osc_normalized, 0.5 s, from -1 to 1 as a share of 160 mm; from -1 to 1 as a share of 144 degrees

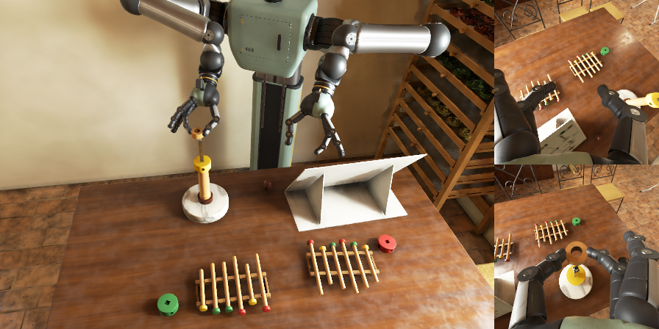R 601 -44 362, 80 14 -58, 22 -97 7, 26, tips 0 -23 144, 23 77 145, 0 21 146, -23 77 145. L 592 280 403, 74 -7 -67, -9 -100 0, 66, tips 0 43 145, 23 -103 129, 0 -41 147, -23 -102 129. Base. Camera 1368 397 1036, -69 -25 -68, -36 93 2

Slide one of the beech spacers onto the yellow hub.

[-0.086, -0.009, -0.139, 0.000, 0.000, 0.000, 0.82, 0.000, 0.000, 0.000, 0.000, 0.000, 0.000, 0.000, 0.000, 0.000, 0.000, 0.000, 0.000, 0.000, 0.000, 0.000, 0.000, 0.000, 0.000, -0.05, 0.000, 0.000, 0.000, 0.000, 0.000, 0.000, 0.000, 0.000, 0.000, 0.000, 0.000, 0.000, 0.000, 0.000, 0.000]
